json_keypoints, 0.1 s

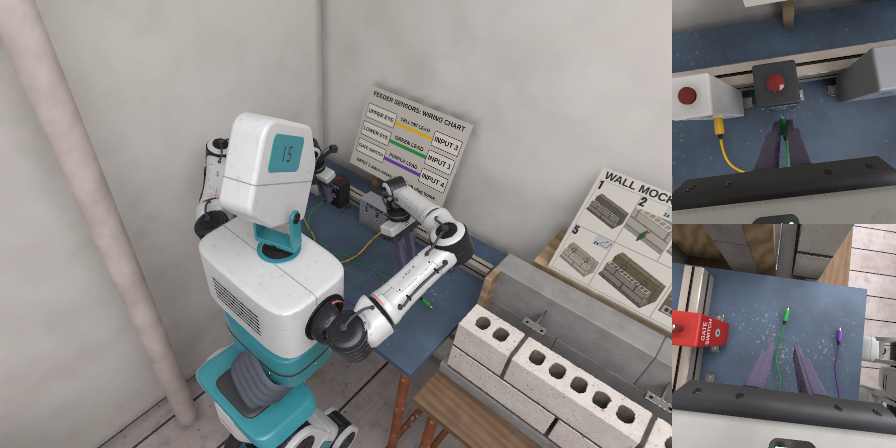R 473 -100 116, -1 -29 -96, -100 3 0, 35. L 589 356 65, 29 -1 -96, 0 -100 1, 13. Base. Camera -391 -615 1130, 55 52 -66, 69 -72 0
{"right": {"points": [473.9, -65.3, 230.6, 499.9, -101.3, 115.8, 445.4, -99.5, 115.9]}, "left": {"points": [553.7, 357.1, 179.4, 588.9, 339.7, 64.8, 589.0, 373.0, 64.6]}, "base": [0.0, 0.0, 0.000]}

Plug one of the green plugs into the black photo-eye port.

{"right": {"points": [473.7, -65.6, 230.7, 499.9, -101.3, 115.9, 445.4, -99.7, 115.9]}, "left": {"points": [557.6, 355.6, 179.4, 592.9, 345.6, 64.7, 593.1, 366.1, 64.8]}, "base": [-0.1, 0.0, 0.000]}
